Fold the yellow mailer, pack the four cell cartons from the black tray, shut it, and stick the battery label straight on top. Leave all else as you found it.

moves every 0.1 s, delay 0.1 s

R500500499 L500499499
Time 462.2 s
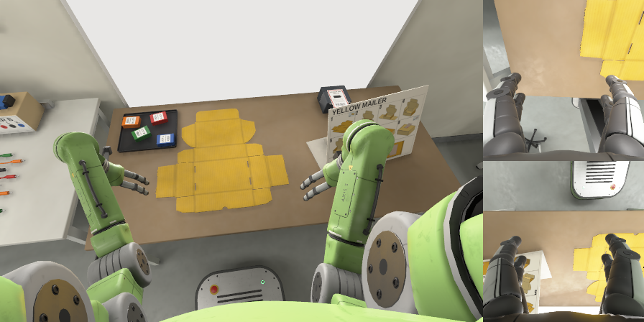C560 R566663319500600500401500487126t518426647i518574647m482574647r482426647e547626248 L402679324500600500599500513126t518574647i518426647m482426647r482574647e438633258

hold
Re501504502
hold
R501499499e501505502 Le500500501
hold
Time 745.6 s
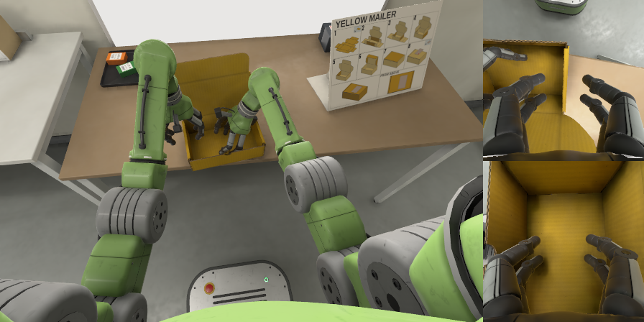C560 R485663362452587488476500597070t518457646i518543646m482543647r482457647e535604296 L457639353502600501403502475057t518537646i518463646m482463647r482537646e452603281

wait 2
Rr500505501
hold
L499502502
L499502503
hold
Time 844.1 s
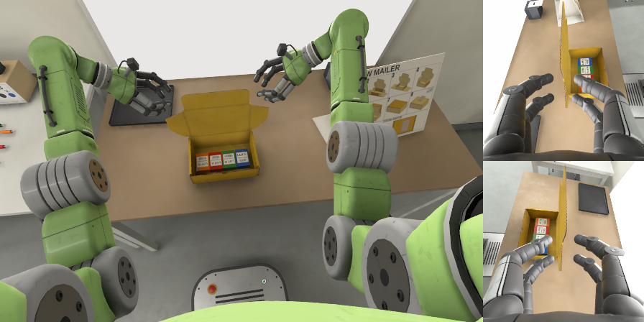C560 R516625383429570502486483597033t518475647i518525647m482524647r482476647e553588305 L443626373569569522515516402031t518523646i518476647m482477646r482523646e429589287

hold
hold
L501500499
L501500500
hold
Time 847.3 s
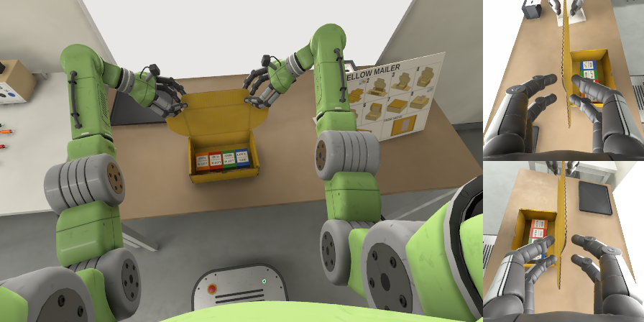C560 R507633384429570502486483598020t518481645i518517645m482517645r482483645e549595305 L452633377569569522514516402021t518519646i518482646m482481646r482519646e433594290

Ri500501501m500501501r500499501 Lt500497501i500502501m500502501r500498501
Rt500499502 L501500498t500502501i500498502m500497502r500502502
R499499499t500505499i500492498m500492498r500507498 Lt500497500i500504500m500503500r500496500
Rt500501500i500499500m500499500r500501500 Lt500500501i500498501m500499501r500501501
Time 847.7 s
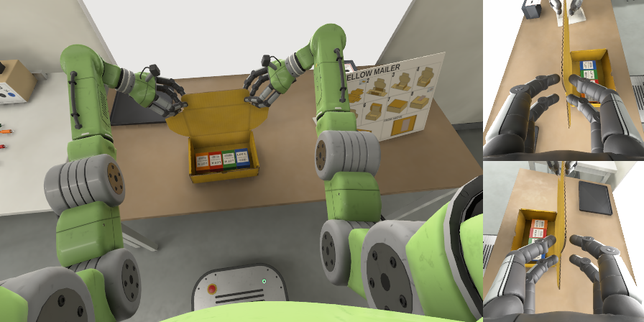C560 R507633384429570502486483598017t518483646i518516646m482516646r482484646e549595305 L453633377569569521514516402011t518515646i518487646m482486645r482513646e433594289

Rt500504499i500495499m500495499r500505499 Lt500495499i500507498m500507498r500493498
Rt500512496i500485494m500485494r500516494 L500499498t500502501i500495502m500497502r500504502
Rt500503501i500499501m500499501r500501501 Lt500499500i500500501m500499501r500500501
Rt500501502i500500503m500500503r500500503 Lt500497501i500502502m500501502r500498502
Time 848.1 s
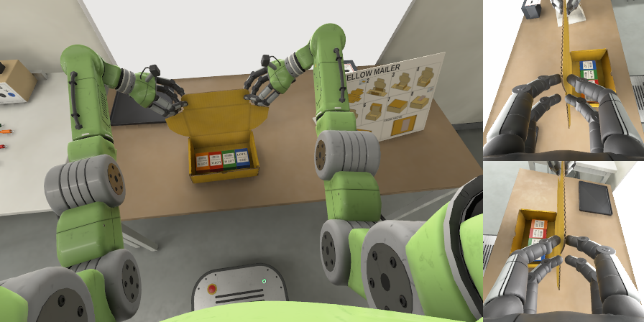C560 R507633384429570502486483598000t518491644i518507643m482507643r482494643e549595306 L453633377569569522514516402008t518513646i518489646m482488645r482511646e433594289

Rt500495502i500507503m500501503r500499503 Lm500503501
Rm500497501r500503501 Lt500496500i500505500m500504500r500495500
Rm500495500r500505500 Lt500495500i500506500m500505500r500494500
Rt500508497i500489496m500491496r500509496 Lt500497500m500505500
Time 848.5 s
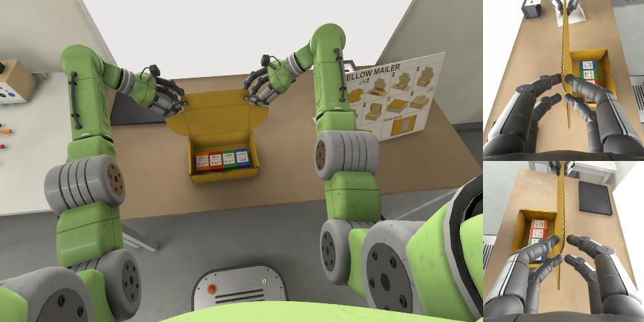C560 R507633384429570502486483598011t518486647i518513647m482508647r482492647e549595306 L453633377569569522514516402001t518509647i518492647m482490647r482508647e433594289

Rt500517493i500476489m500480488r500520488 Lt500501500i500501499m500505500
Rt500503501i500497501m500497500r500502500 Lt500491495i500515492m500512494r500487493
Rt500501500i500499500m500494498r500506498 Lt500481490i500527484m500524485r500475484
Rt500510495i500486493m500481490r500519490 Lt500475485i500535476m500532477r500466476
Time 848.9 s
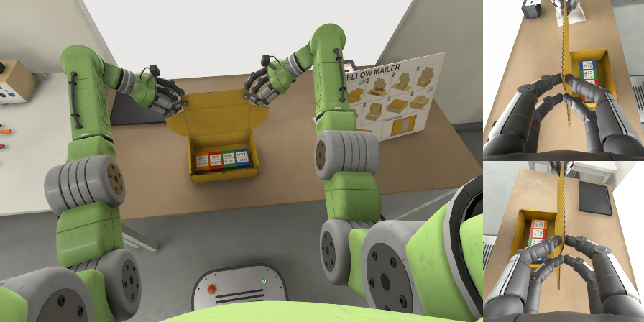C560 R507633384429570502486483598000t519491646i518507646m482506647r482494647e549595306 L453633377569569521514516402000t518508646i518494647m482494647r482505647e433594289

Rt500519489i500473483m500469480r500531480 Li500534477r500468477
Rt500520488i500471481m500467478r500533478 Lt500477486m500531479
Rt500520489m500467478r500533478 Lr500468478
Ri500471482
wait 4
R501499498501500500500 L500499498501500500500
R501500495506500501500 L501499495506500501500
R501501492511500502500 L501499492511500501500
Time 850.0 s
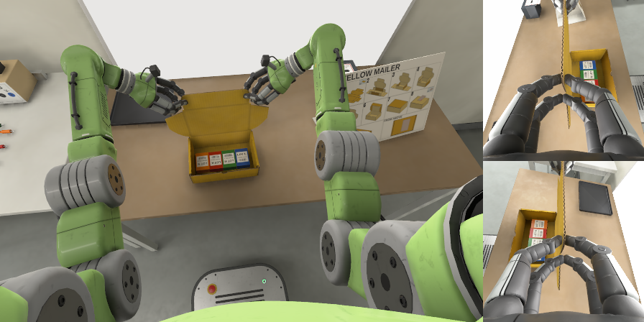C560 R507633384429570502486483598000t519493645i518506645m482505646r482495646e549595305 L453634377569569522514517402000t519506646i518494647m482494645r482504646e433594289

R501501490513500502500 L501500490513500501500
R501501490513500502500 L501500490513500502500
R501502491514500502500 L501500491513500502500
R501502491514500502500 L501501492514500502500
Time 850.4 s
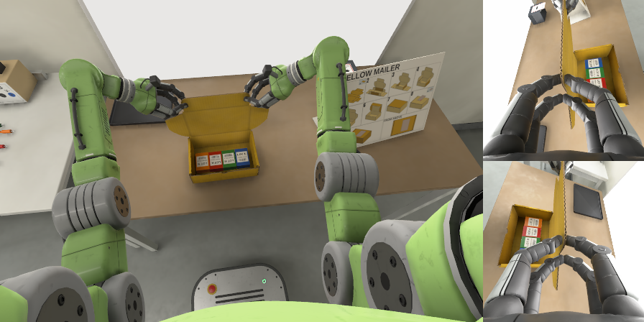C560 R507633381427566516487464592000t519493645i518506645m482505646r482495646e549604294 L453634374566566535513536408000t519506646i518494647m482494645r482504646e436603278

R501503491515499502500 L502502492515500502500
R501504490517499503500e500510487 L502503490517500502500e507524474
R501505489518500503500 L502504489518500502500
R501505489518501502500 L502504490518500502500
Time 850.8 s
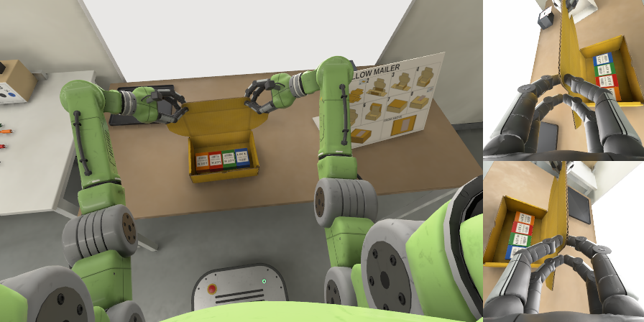C560 R507634379425560527488446583000t519494645i518506645m482505646r482495646e550609286 L453634372564560548512554416000t519506645i518494647m482494645r482504646e438609269

R501505491518500502500t499518489i501470480 L502505492517500502500
R501506494517500502500 L501505494517500502500
R501507495517500502500 L501506495516500502500t499479488
R501508495515500502500 L501506496515500502500
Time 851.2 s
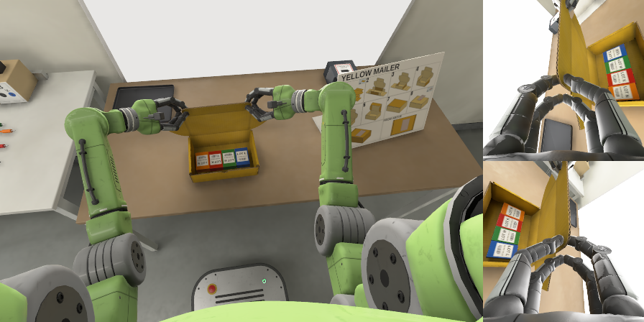C560 R508634376423547543491424565000t519494644i518507645m482505646r482495646e549617272 L454635369563546563510575435000t519506645i518493647m482494645r482504646e442618257

R500507497510500501500t499517491i501468479 L501506497510500502500
R500506499 Li501536476
hold
hold
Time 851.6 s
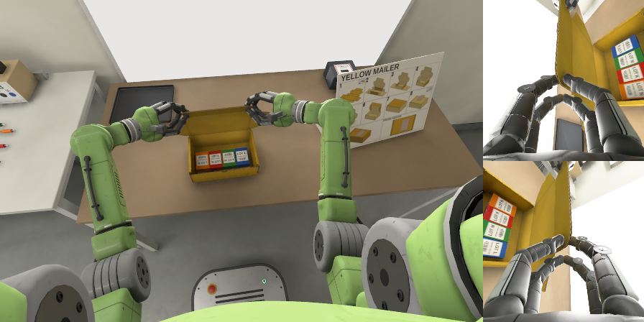C560 R508635375422540549492417555000t519495644i518508645m482505646r482495646e549619269 L454635368562539568508583445000t519505645i518493647m482494645r482504646e443621255

R500508499503500500500 L501507500503500500500
R500511497507499501500t499516491i501467478 L501510499507500501500
R501513495509499501500i501468478 L502512497509500502500
R501513495509500501500i501468478 L502511497508500502500i501536476
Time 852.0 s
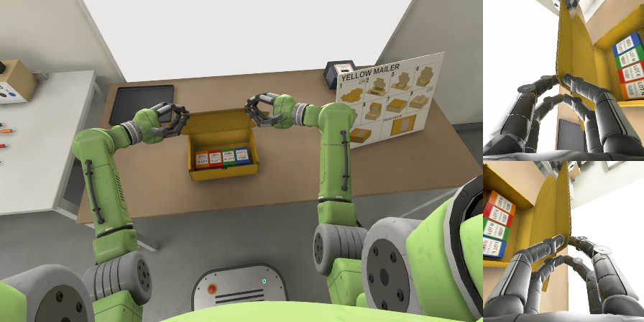C560 R508636375421536550493414551000t519495644i518508645m482505646r482495646e549621267 L454636368561536570508586449000t519505645i518493647m482494645r482504646e443622253

Ri501467478 L502509498505500501500i501536475
R500506500502500500500i502468479 L501505500i501536475
Ri502467478 Lt499480489i501536475
Ri502467478 Li502536475
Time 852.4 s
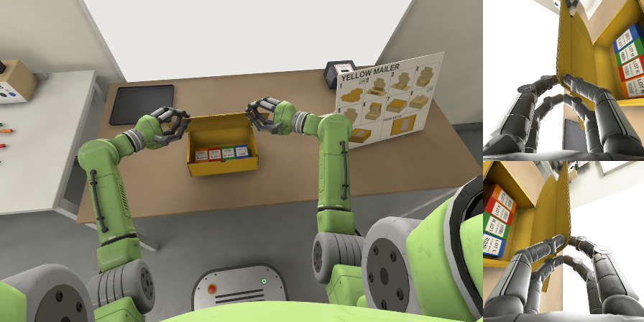C560 R508638374421531553494410544000t519495644i518508645m482505646r482495646e549623264 L454638367561531573507590456000t519505645i518493647m482494645r482504646e445624250

Ri502467478 Li502536475
Rt498519489i502463473m500463473r500537473 Lt499476486i502541469m500535474r500464473
R500502501t498523486i502459467m500459467r500541467 L501501501t499472482i501545463m500540469r500460467
R501501502t499523485i502458466m500458466r500542466 L501500501i501545462m500540468r500459466
R501500502i502458466 L501498501i501546461m500540467
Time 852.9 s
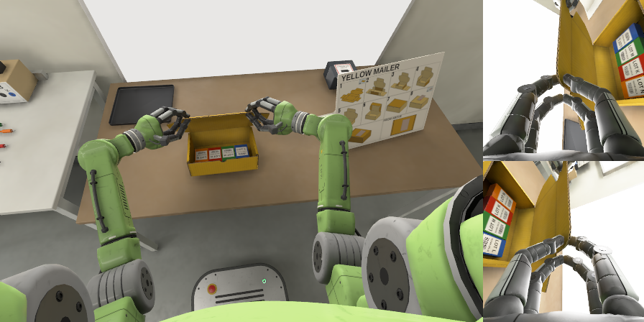C560 R508638374421531553494410543000t519495644i518508645m482505646r482496646e549623264 L454638367561531573507590456000t519505645i518493647m482495645r482504646e445624250

R500499502i502458465m500458465 L500498501i502546461
R500499501i502458465 L500497501i502546461
R500498501i502458465 L499497501i502546461
R501496500i502458465 L500495501i502546461
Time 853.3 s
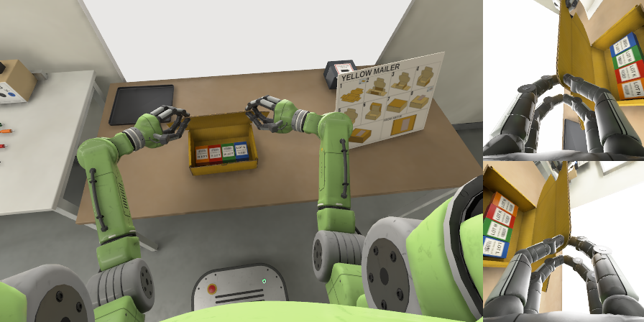C560 R508637374421531553494410544000t519495644i518507645m482505646r482496646e549623264 L454637367561532573507589456000t519505645i518493647m482495645r482504646e444624250

R500496500i502458465 L500495500i502545461
R500496503501500500500i502458465 L500495504501500500500i502546461
R499497507502500500500i502458465 L499496508502500500500i502546461
R498497510502500500500i502458465 L498497511502500500500i502546461
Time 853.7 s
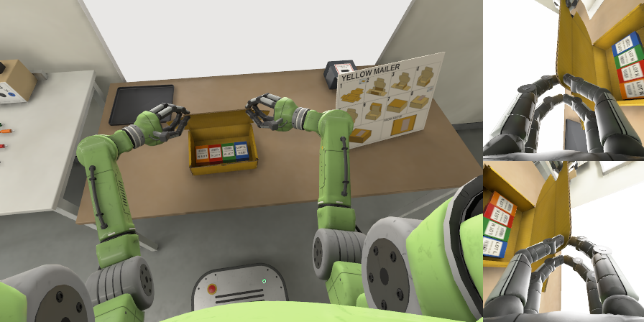C560 R508636375421531553494410543000t519495644i518507645m482505646r482496646e549622265 L454636369561531573507590456000t519505645i518493647m482495645r482504646e444624251

R498498510502500500500i502458465 L498498511502500500500i502545461
R499497510502500500500t498523486i502458465 L498497510502500500500i502545461
R499497510502500500500i502458465 L499497509502500500500t498472482i502545461
R499498510503500501500i502458464 L499497509503500500500i502546461
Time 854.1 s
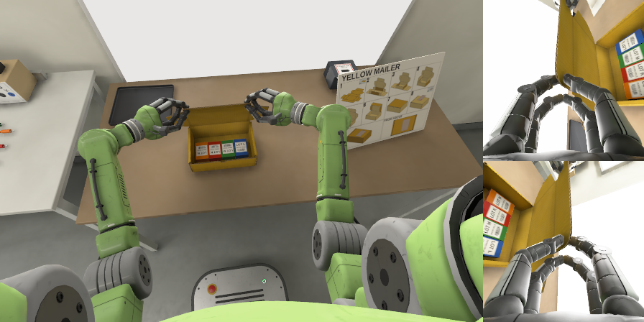C560 R508635380421530553494409541000t519495644i518507645m482505646r482496646e549622270 L453635374561529574507591458000t519505645i518493647m482495645r482504646e442623255

R499499510504500501500i502458464 L499498509504500501500i502546461
R499500510504500500500i502458464 L498498509504500501500i502546461
R499499510504501500500i502458464 L498498509503500500500i502546461
R499499510504501500500i502458464 L498498509503499500500i502546461
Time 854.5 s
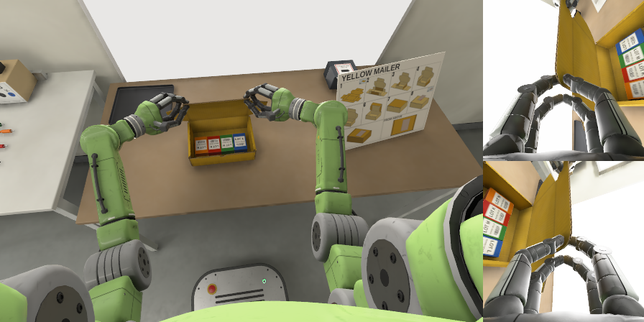C560 R507635385421527554494408538000t519495644i518507645m482505646r482496646e549622273 L453635378561527575506592462000t519505645i518493647m482495645r482504646e441623258

R499499508503500500500i502458464 L498498508504499501500i502546461
R499499504502500501500i503458464 L498499504i502546460
Ri503458464 Li503546460
R501499499501500500500i503457464 Li503546460
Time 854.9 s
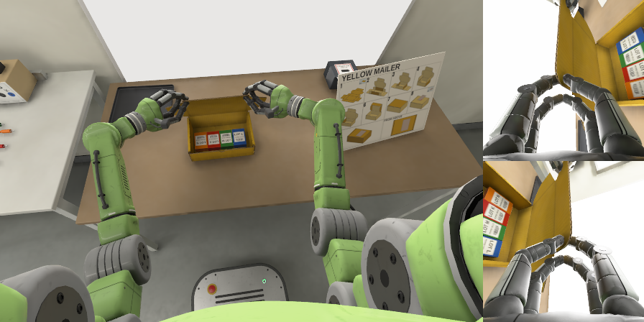C560 R506635388421525556495406535000t519495644i518507645m482505646r482496646e550622276 L452635381560525576505594465000t519505645i518493647m482495645r482504646e441624260

Ri503457463 Li503546460
Ri503457463 Li503546460
R501499498i503457463 L500499498i503546460 B501500500
R501499495i503457463 L500499495i503546460 B503500500
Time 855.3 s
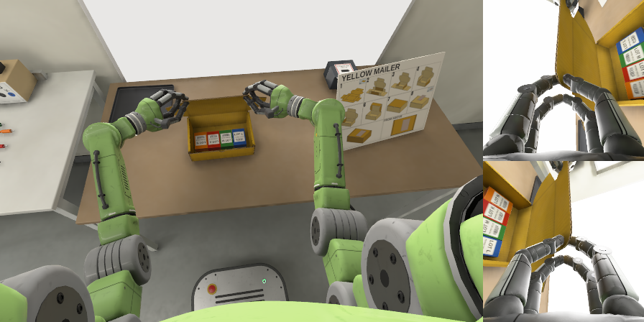C560 R506635388421525556495406535000t519495644i518507645m482505646r482496646e550622276 L452635381560525576506594465000t519505645i518493647m482495645r482504646e441624261

R501499493i503457463 L500499493t498473482i503546460 B506500500
R501500491i503457463 L500499491i503546460 B508500500
R502500490t498523486i503457463 L501499490i503546460 B510500500
R503500488i503457463 L502499488i503546460 B512500500
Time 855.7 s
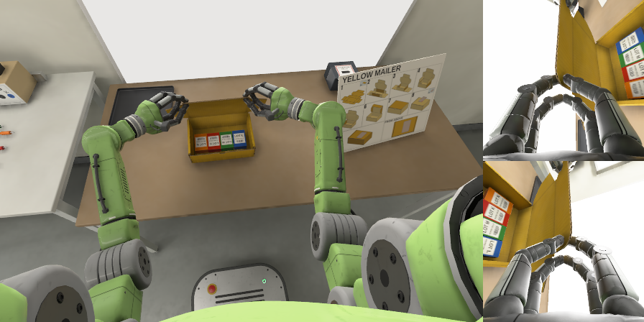C560 R507635385421525556495406535000t519495644i518507645m482505646r482496646e549623274 L452635378560525576506594465000t519505645i518493647m482495645r482504646e441624258

R503500486i503457463 L502499485i503546460 B514500500
R502500484i503457463 L501499484i503546460 B515500500
R503499484i503457463 L501499483t498473483i503546460 B515500500
R503500483i503458463 L502499483i503546460 B516500500
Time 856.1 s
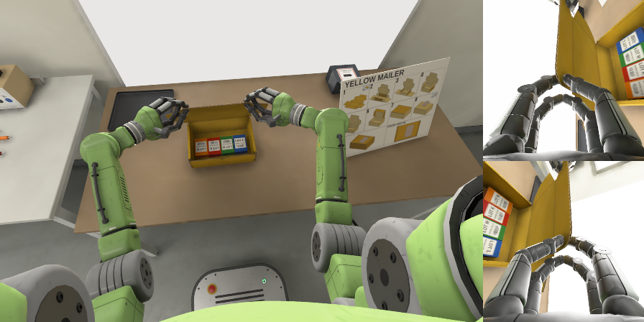C560 R507635379421525556495406535000t519495644i518507645m482505646r482496646e549624268 L453635372560525576506593465000t519505645i518493647m482495645r482504646e443625253

R503500483t499522487i503457463 L502498483i503546460 B516500500
R503499483i503457463 L502498483i503546460 B516500500
R503500484i503457463 L502499484i503546460 B515500500
R502500485i503457462 L501499485i503546460 B514500500
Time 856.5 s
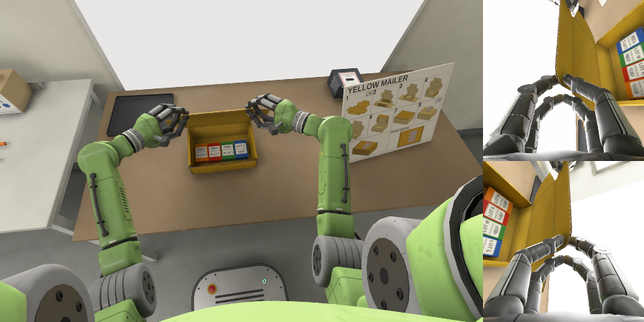C560 R509635372421525556495406535000t519495644i518507645m482505646r482496646e549624261 L454635365560525576506594465000t519505645i518493647m482495645r482504646e446626246

R502500486i503457462 L501499486i503546460 B512500500
R502499488i503457462 L501498488i503546460 B511500500
R502499490i503457462 L501498489i503546460 B509500500
R502500492i503457462 L501499492i503546459 B507500501
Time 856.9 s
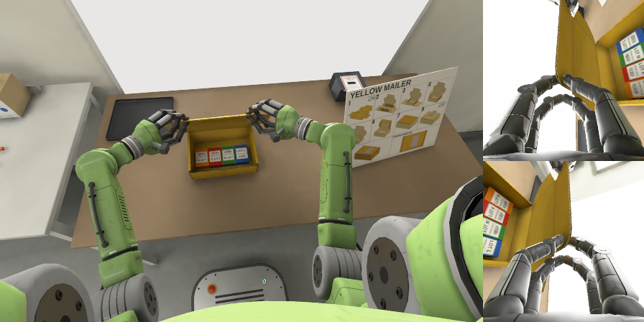C560 R509635368421525556495406535000t519495644i518507645m482505646r482496646e548625256 L455635361560525576506594465000t519505645i518493647m482495645r482504646e447626242

R502500494t498522487i503457462 L501499494i503546459 B505500501
Ri503457462 Li503546459
Ri503457462 Li503546459
Ri503457462 Li503546459
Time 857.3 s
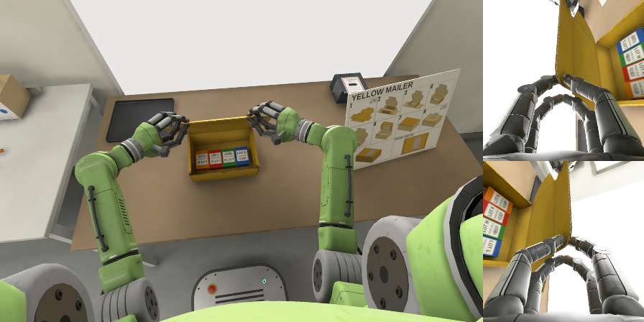C560 R509635366421525556495406535000t519495644i518507645m482505646r482496646e548625255 L455635359560525576506594465000t519505645i518493647m482495645r482504646e448626241

Ri504457462 Li503546459
Ri504457462 L499499499i503546459
Ri504457462 Li503546458
Ri504457461 Li503546458
Ri504457461 Li504546458
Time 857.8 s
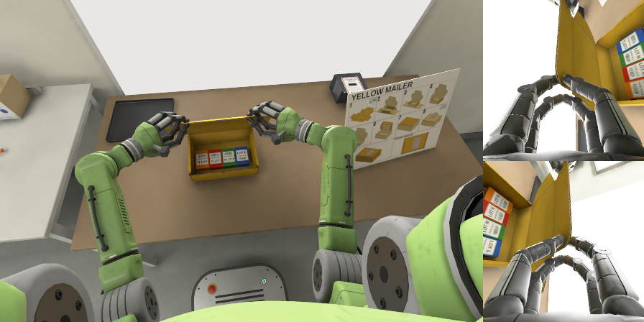C560 R509635366421525556495406535000t519495644i518507645m482505646r482496646e548625255 L455635359560525576506594465000t519505645i518493647m482495645r482504646e448626241

Ri504457461 Li504546458
Ri504457461 Li504546458
Ri504457461 Li504546458
R500500500498500500500i504457461 L500500500498500500500i504546458
R500500501492500499500i504457461 L500501502492500499500i504546458
R501501503486500498500i504457461 L500501503486500498500i504546458
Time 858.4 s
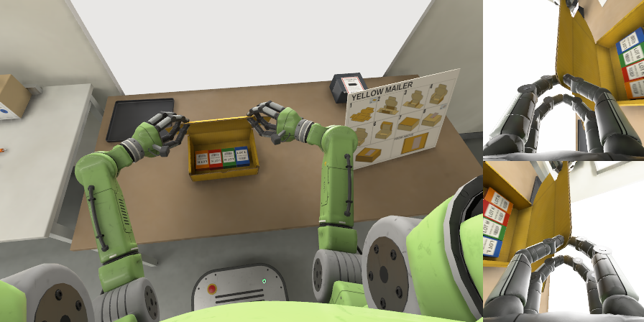C560 R509635367421526555495407537000t519494644i518507645m482505646r482496646e548624257 L455635360560527575506593463000t519505645i518493647m482495645r482504646e447625242

R501502504483500497500i504457461 L500502504483500497500i504546458
R501502504483500497500i504457461 L500502504483500498500i504546458
R501502504483500497500i504457461 L499502504483501498500i504546458
R501501505483500497500i504458462 L499501505483501498500i504546458
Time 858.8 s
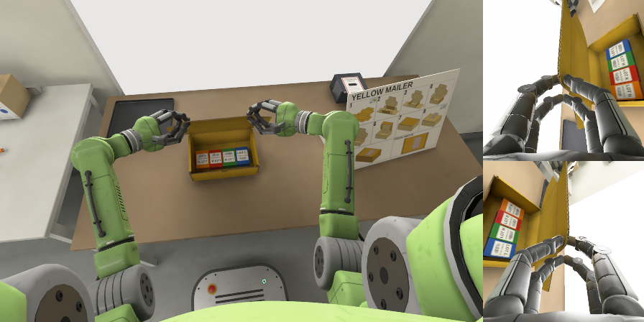C560 R509636368422540548492418556000t519494644i518506645m482505646r482496646e549621262 L455636361561540568509582444000t518506645i518494647m482495645r482504646e445622247

R500498507484500498500i504458462 L498499508483500498500t499473483i504546458
R500497509484500498500i504458462 L498497510483500498500i504546458
R500496511483500497500i504458462 L498496511483500498500i504546459
R500496512483500497500i504459462 L498496511483500498500i504546459
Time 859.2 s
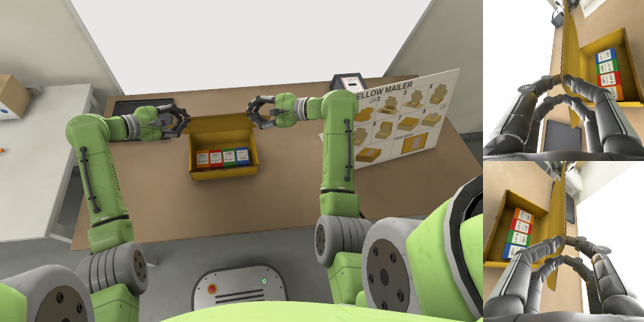C560 R509636371423552537490434574000t518494645i518506644m482505646r482496646e549616273 L455637365563553557511566426000t518506645i518494646m482495645r482504646e442617258

R499496512484500497500i504459463 L498496511484500498500i504546459
R499496511484500497500i504459464 L498497510484500498500i504546459
R500497512486500498500i504459464 L497497511486500498500i503545459
R499497512489500498500t500524486i504459464 L497498511488501499500i503545459
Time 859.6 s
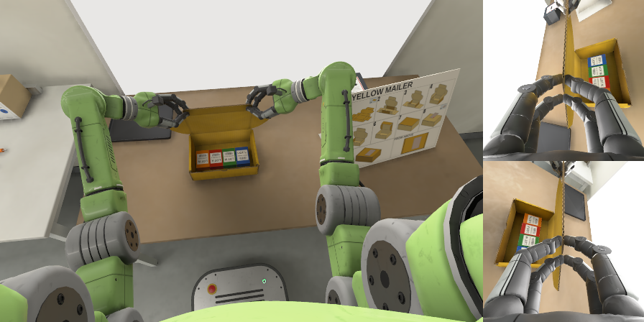C560 R508635376425563523488454588000t518493645i518505644m482505646r482496646e550608285 L454635369565562543514546412000t518506646i518494646m482495645r482504646e438609270

R499498512490500498500i504460464 L497499511490501499500i503545459
R499499513490500498500t500524485i504460464 L497500511490500499500i503545459
R499499513490500498500i504460464 L497500511490500499500i503545460
R499499513492500499500i504460464 L497501511491500499500i503545460
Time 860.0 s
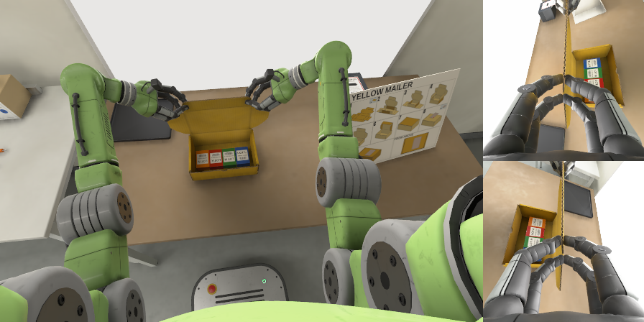C560 R508634381427567512487469594000t518493645i518505644m482505646r482496646e550601297 L454634374567567532514531406000t518506646i518494646m482495645r482504646e435602281

R499500512i504460465 L497501511i503545460
R499500511t499525485i504460465 L497502510i503545460
R499501510i504460465 L497502509501500501500i503545460
R499501510502501500500i504460465 L497503509502500501500i503545460
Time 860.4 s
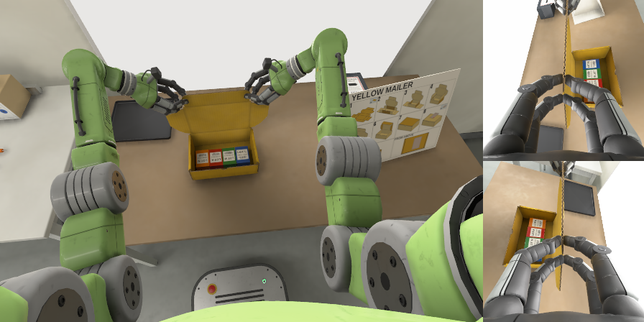C560 R507633386427568507486476596000t518493645i518505644m482505646r482496646e549596305 L453634379568568527514524404000t518506646i518494646m482495645r482504646e433597289

R499502510503501500500i504460465 L497503509502500501500i503545460
R499502509t500525485i504460465 L497504508502500500500i503545460
Ri503460465 L497503505i503545460
R500501501i503460465 L498503501i503545460
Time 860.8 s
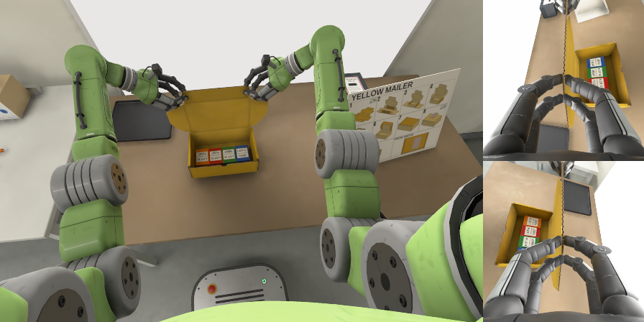C560 R506634390427568509487474596000t518493645i518505644m482505646r482496646e549595307 L452634383568568528514526404000t518506646i518494646m482495645r482504646e432596292

Ri503460465 Lt500472482i503545460
Ri503460466 Li503545460
R500501498i503460466 L498503497i503545460
R501501496502500500500i503460466 L499503494502500501500i503545460
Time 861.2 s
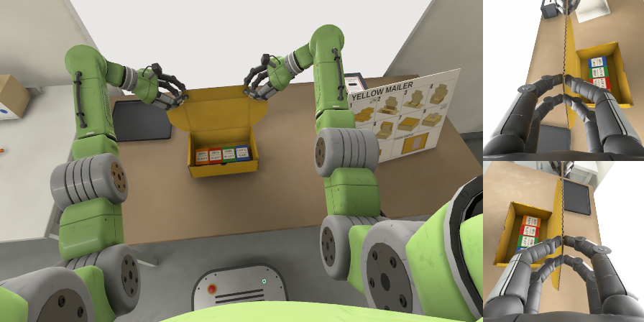C560 R506634391427568509487474596000t518493645i518505644m482505646r482496646e549595308 L452634384568568529514526405000t518506646i518494646m482495645r482504646e432596292

R501501493503500500500i503460466 L500502492503500501500i503545460
R502501490504500500500i503460466 L500502490i503545460
R502501490i503460466 L500502490502500500500i502545460
R502501491503499501500i503460466 L500502490503500500500i502545460
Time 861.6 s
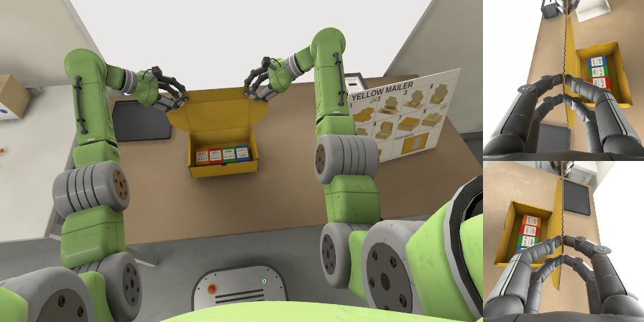C560 R507634388427568512487470595000t518493645i518505644m482505646r482496646e549598303 L453634381567568531514529405000t518506646i518495646m482495645r482504646e434599287

R502502491503499501500i503460466 L500503491503501500500i502545460
R501502490503500501500i503460466 L500503491503501501500i502545460
R501502490503500500500i503460466 L500503490503500501500i502545460
R502502490503500500500i503460466 L500503490503500500500i502545461
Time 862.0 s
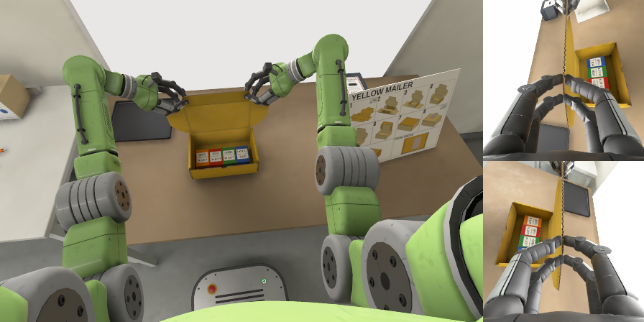C560 R507634385427567514487467594000t518493645i518505644m482505646r482496646e550600299 L453634378567567533514533407000t518506646i518495646m482495645r482504646e434601284

R502502490503500500500i503460466 L500503490503500500500i502545461
R502501491503500501500i503460466 L500503491i502545461
R502501491503500501500t500525484i503460466 L500502491502500501500i502545461
R502501491503500500500i503460466 L500502491503501501500i502545461
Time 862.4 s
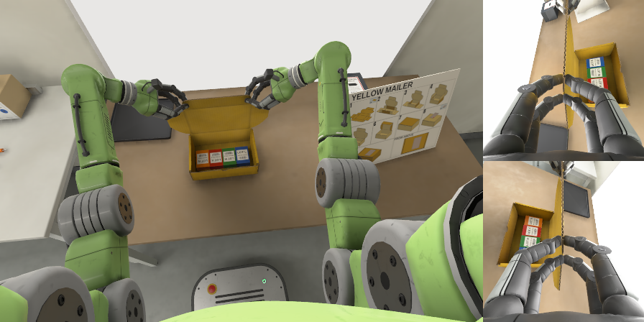C560 R508634381427566517488463592000t518493645i518505644m482505646r482496646e550603295 L454634375566566536514537408000t518506646i518495646m482495645r482504646e436604279

R502501492503499500500i503460466 L500502491i502545461
Ri503461466 L499501494502500500500i502545461
Ri503461466 L499501497501500500500i502545461
R501500499i503461466 L499500499i502545461
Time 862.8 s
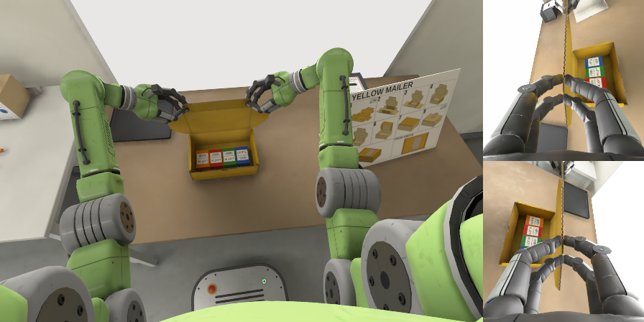C560 R508634379426565518488460591000t518493645i518505644m482505646r482496646e550604291 L454634372566565538514539409000t518506646i518494646m482495645r482504646e437606275

Ri503461466 Li502545461
Rt500517490i502471480m500470480r500530480 Li502545461
Rt500504499i501492497m500492497r500508497 Lt500471482i502545461
Rt500499500i500501500m500501500r500499500 Li502545461
Rt500499500i500501500r500499500 Li502545461
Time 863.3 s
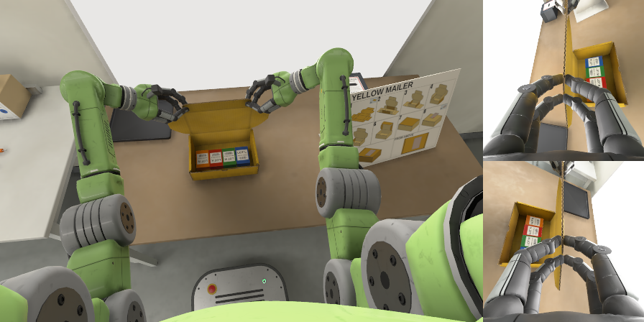C560 R508634378426565518488460591000t518492645i518505644m482505646r482495646e550604290 L454634372566565538513539409000t518506646i518495646m482495645r482504646e437606275

Rt500499499i500501499m500501499r500499499 Li502545461
Rt500498499i500501499m500501499r500499499 Li502545461
R500499499t500497500i500502500m500502500r500498500 Li502545461
Ri500502500m500502500r500498500 Li502545461
